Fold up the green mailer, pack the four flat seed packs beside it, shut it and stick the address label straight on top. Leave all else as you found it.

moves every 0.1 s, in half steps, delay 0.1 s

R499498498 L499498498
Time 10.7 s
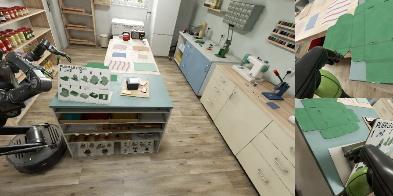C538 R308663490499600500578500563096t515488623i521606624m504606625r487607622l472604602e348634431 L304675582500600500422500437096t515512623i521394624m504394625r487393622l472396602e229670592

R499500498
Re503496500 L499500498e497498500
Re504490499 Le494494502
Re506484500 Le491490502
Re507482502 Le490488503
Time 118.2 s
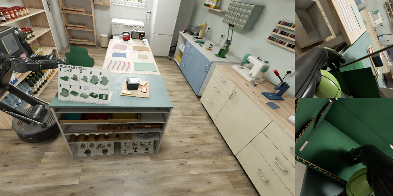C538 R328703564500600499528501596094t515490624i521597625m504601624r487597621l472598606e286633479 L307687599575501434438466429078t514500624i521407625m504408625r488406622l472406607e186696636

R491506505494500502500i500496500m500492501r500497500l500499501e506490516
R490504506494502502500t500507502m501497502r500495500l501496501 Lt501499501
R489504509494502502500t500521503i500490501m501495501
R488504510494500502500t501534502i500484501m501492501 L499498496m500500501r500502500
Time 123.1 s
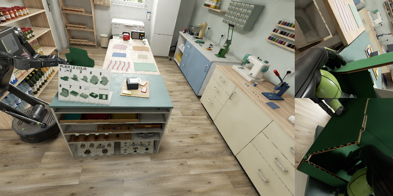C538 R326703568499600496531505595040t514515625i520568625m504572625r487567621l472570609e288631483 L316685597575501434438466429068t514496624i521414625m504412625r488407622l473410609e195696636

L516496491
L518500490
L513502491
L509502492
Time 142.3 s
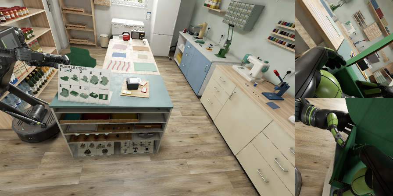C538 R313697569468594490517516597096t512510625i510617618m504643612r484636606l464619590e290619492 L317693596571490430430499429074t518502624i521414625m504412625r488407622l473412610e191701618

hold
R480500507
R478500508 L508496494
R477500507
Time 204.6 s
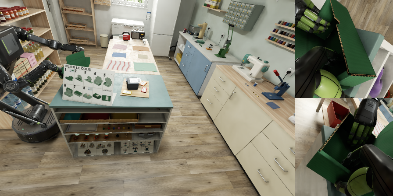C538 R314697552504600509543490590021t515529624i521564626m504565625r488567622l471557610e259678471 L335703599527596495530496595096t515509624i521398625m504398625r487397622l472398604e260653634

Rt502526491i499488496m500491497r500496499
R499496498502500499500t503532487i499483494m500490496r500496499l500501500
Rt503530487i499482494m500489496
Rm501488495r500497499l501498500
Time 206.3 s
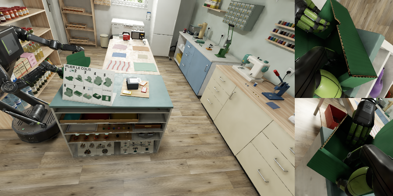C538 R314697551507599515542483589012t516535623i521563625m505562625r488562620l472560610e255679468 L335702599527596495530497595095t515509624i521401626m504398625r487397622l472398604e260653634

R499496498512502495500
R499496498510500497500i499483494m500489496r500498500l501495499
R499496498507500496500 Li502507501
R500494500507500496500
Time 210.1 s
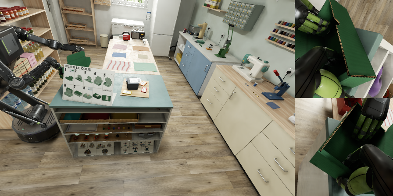C538 R314698552496600491543510590004t515538623i520557624m504557624r488558620l473556609e266674477 L335703600528596496530496595096t515509624i521396625m504398625r487397622l472398604e260653634

Li501500500
Li501501500
hold
Rt501520492i500491497m501496499r500499500
R497508497t500507498i500497499m500498500 Li501501501
R497504497t500499500i500501500m500501500r500501500l500501500
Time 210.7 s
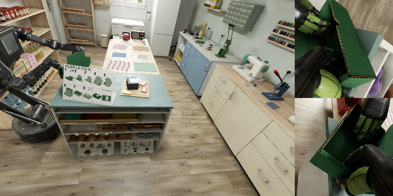C538 R314698552496600491543510590004t515538623i520557624m504557624r488558620l472557609e266674477 L335703599528596495530496595096t515508624i521397625m504398625r487397622l472398604e260653634

R497502497t500497500i500503500m499503500r500504500l500504500 Lt500499500i501502501
R497500497t500496500i500505500m500505500r500506500l500506500 Lt501498500
R497498497t500481500i500517501m500515500r500513501l500517501 Lt501497500
Rt500481501i500521501m500515501 Lt500500501i500502501
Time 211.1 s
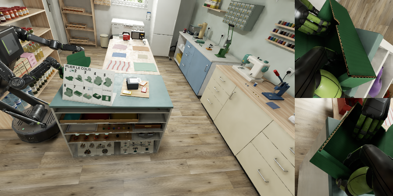C538 R314698552496599490543510589014t515533623i520562624m504561624r488563620l472562609e266673477 L335703599527596495530496595094t516506624i522397625m504398625r487397622l472398604e260653635

Rt500486501i501512501m500513501r500512501l500513500 Lt499502500
Rr500508500l500508499 Lt499503500
Rr500505500
Rr500502500
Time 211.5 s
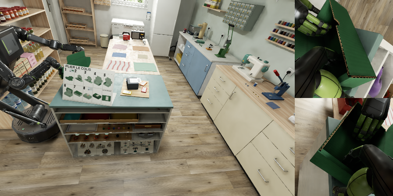C538 R314698551496599490543510589046t515516624i521578625m504576625r488576621l472578609e266673477 L335703599527596495530496595096t515508624i521397625m504398625r487397622l472398604e260653635

Li500503501
Rm500501500
hold
R497500500 Li500504501
Lt501499500
hold
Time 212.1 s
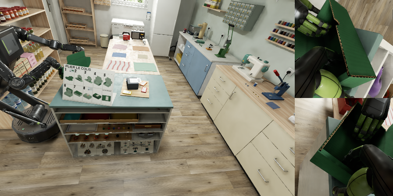C538 R314698551496599490543511589047t515516625i521577625m504578625r488578621l472580609e266674476 L335703599527596495531496595096t515509624i521397625m504398625r487397622l472398604e260653635

R499498498 Lt501499500
hold
R497486500 L498502501
R496466501 L498496504t500499500i500504501
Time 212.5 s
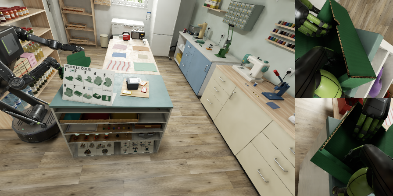C538 R314698551496599490543511589047t515516625i521577625m504578625r488578621l472580609e266674476 L335703599527596495531496595096t515508624i521397625m504398625r487397622l472398604e260653634

R494444500 L501488507
R494426500 L501478507t499500500
R488426492504502499500 L500476506500500497500i500499500
R479440481509508495500 L501484504499504496500t500501500i500497499
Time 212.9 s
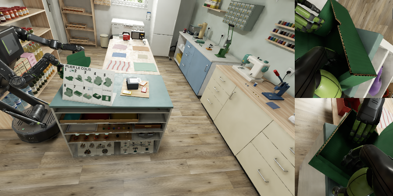C538 R313685551496600491544510589047t515516625i521577625m504578625r488578621l472580609e270669476 L335700600528596496530495595093t515508624i521401626m504398625r487397622l472398604e260652636

R464456467515514493500 L501490504496506495500
R449468449518518490500 L501490502496506495500
R441474440518520490500 L500492503496504495500
R442478439518518490500 L500492503495504494500
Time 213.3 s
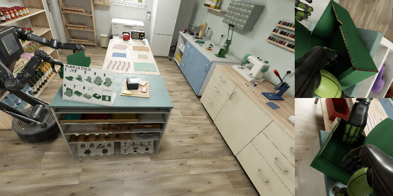C538 R304676543502600503554496584047t515516625i521577625m504578625r488578621l472580609e261671463 L336698601531595493534496594096t515508624i521398625m504398625r487397622l472398604e260651636

R455482441515514490500 L500496506496506493500
R466484442511512491500e433502437 L500496506498506494500
R477486436511512491500 L501496507496506495500
R483488428511510491500 L502496506495506494500
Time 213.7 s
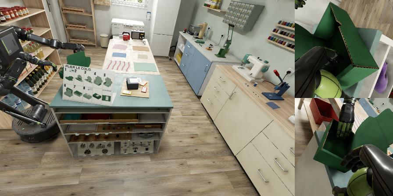C538 R296672530511598513562483577047t515516625i521577625m504578625r488578621l472580609e245671447 L337697602534593489538497593096t515508624i521398625m504398625r487397622l472398604e260651636

R488490421511510491500e410478435 L500496503495506494500
R492490417511510491500 L497496503496506495500e501496504
R500490413511512491500e406494470 L497496505496506495500
R510490410508512491500 L500496506496506493500
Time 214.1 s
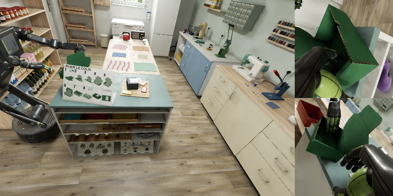C538 R294670512520596521566471569047t515516625i521577625m504578625r488578621l472580609e223668435 L338697602537591484542499591096t515508624i521398625m504398625r487397622l472398604e260651637

R517494406508510491500 L500498503496506495500
R523498401511512491500 L500498503496504495500
R526500410509510492500 L498496501496504495500
R520500431505508493500 L497498503496504495500
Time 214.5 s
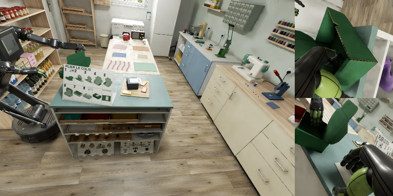C538 R299669494528593526569462562047t515516625i521577625m504578625r488578621l472580609e212671436 L338696603540589480545500589096t515508624i521398625m504398625r487397622l472398604e260651637

R513498457503506495500
R504498483
hold
hold
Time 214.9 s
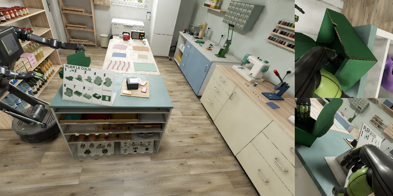C538 R302669483532591527570458558047t515516625i521577625m504578625r488578621l472580609e208673438 L338696603541588478547500588096t515508624i521398625m504398625r487397622l472398604e259651638

hold
hold
R498498504
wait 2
R497496503
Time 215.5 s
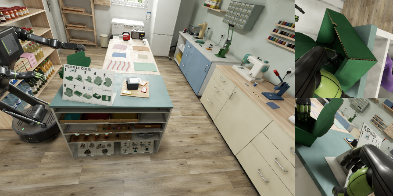C538 R302669484532591527570458558047t515516625i521577625m504578625r488578621l472580609e209673438 L338696603541588478547500588096t515508624i521398625m504398625r487397622l472398604e259651638

hold
Lt500493500i500506500m500505500r500504500
hold
Lt500494500i500505500m500505500r500504500
Lt500494500i500505500m500505500r500504500
Lt500493500i500506500m500505500r500504500
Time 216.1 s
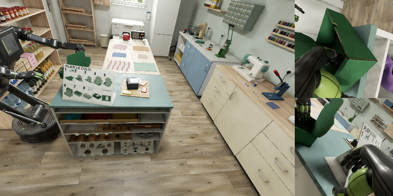C538 R302669484532591527570458558047t515516625i521577625m504578625r488578621l472580609e209673438 L338696603541588478547500588082t515501624i521405625m504403625r487402622l472398604e259651638

Lt500493500i500505500m500505500r500504500
Lt500494500i500505500m500505500r500504500l500497498
Lt500494500i500506500m500505500r500504500
Lt500495500i500506500m500505500r500504500l500497498
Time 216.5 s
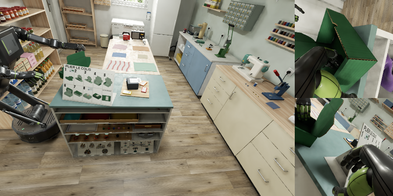C538 R302669484532591527570458558047t515516625i521577625m504578625r488578621l472580609e209673438 L338696603541588478547500588067t515493624i521412625m504410625r487407622l472397603e259651638

Lt500495500i500505500m500505500r500504500l500497498
Lt500496500i500505500m500505500r500504500
Lt500496500i500505500m500505500r500504500
Lt500497500i500505500m500505500r500504500
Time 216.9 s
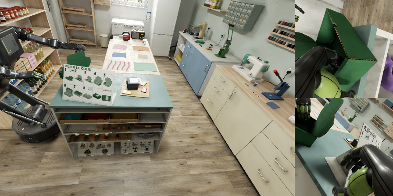C538 R302669484532591527570458558047t515516625i521577625m504578625r488578621l472580609e209673438 L338696603541588478547500588054t515487624i521419625m504416625r488412622l472394601e259651638

Lt500497500i500505500m500505500r500505500
Lt500497500i500505500m500505500r500505500
Li500505500m500505500r500505500
Lt500498500i500505500m500505500r500505500
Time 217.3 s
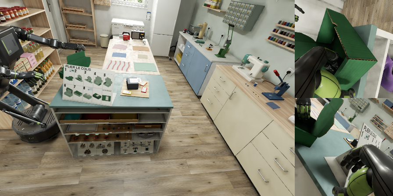C538 R302669484532591527570458558047t515516625i521577625m504578625r488578621l472580609e209673438 L338696603541588478547500588046t515484624i521425625m504422625r488417622l472393601e259651638

Lt500502500i500505500m500505500r500505500
Li500505500m500505500r500505500
Li500505500m500505500r500505500
Li500505500m500505500r500506500
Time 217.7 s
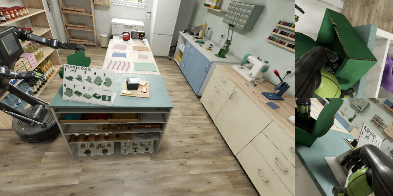C538 R302669484532591527570458558047t515516625i521577625m504578625r488578621l472580609e209673438 L338696603541588478547500588039t515484624i521432625m504429625r488424622l472393601e259651638

Li500505500m500505500r500506500
Li500505500m500505500r500506500
Li500505500m500505500r500506500
Li500505500m500505500r500506500
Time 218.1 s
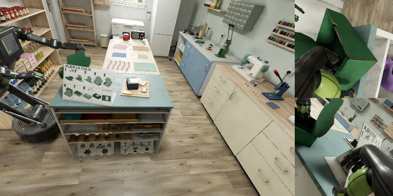C538 R302669484532591527570458558047t515516625i521577625m504578625r488578621l472580609e209673438 L338696603541588478547500588033t515485624i521438625m504435625r488432622l472393601e259651638

Li500505500m500505500r500506500
Li500505500m500505500r500506500
Li500506500m500505500r500506500
Li500501500m500505500r500506500
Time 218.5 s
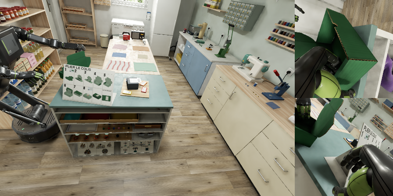C538 R302669484532591527570458558047t515516625i521577625m504578625r488578621l472580609e209673438 L338696603541588478547500588027t515485624i521444626m504442626r488440622l472393601e259651638

Lm500506499r500506499
Lm500506499r500506499
Lt500491499i500506498m500501499r500507500
Lt501478497i499513496m500503498r500503500
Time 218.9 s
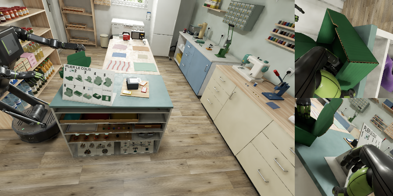C538 R302669484532591527570458558047t515516625i521577625m504578625r488578621l472580609e209673438 L338696603541588478547500588023t515485624i521445626m504448625r488447621l472393601e259651638

Lt502468492i499518493m501506497l500501500
Lt502471490i499516493m501508496r500503500
Lt502475491i498518492m500508497r500504500
Lt502475490i497519491m500508497r501505498
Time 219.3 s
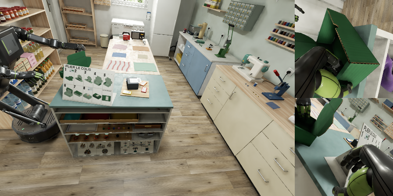C538 R302669484532591527570458558047t515516625i521577625m504578625r488578621l472580609e209673438 L338696603541588478547500588004t516470623i521452624m505451623r487450622l472395601e259651638

Lt503474490i498520490m500509497r501506497
Lt503472489
Lr501504498
hold
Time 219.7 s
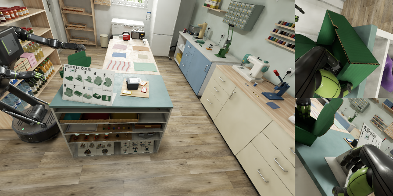C538 R302669484532591527570458558047t515516625i521577625m504578625r488578621l472580609e209673438 L338696603541588478547500588004t516472623i521453624m503453624r487452621l472395601e259651638

hold
L498494501
L498488501
L498482501
L496476501
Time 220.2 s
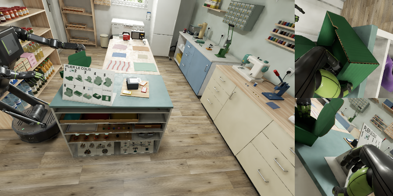C538 R302669484532591527570458558047t515516625i521577625m504578625r488578621l472580609e209673438 L338696603541588478547500588004t516472623i521453624m502453624r488452621l472395601e259651638

L496472501m503508496r500502499
L497474503
L498478501
L498484501
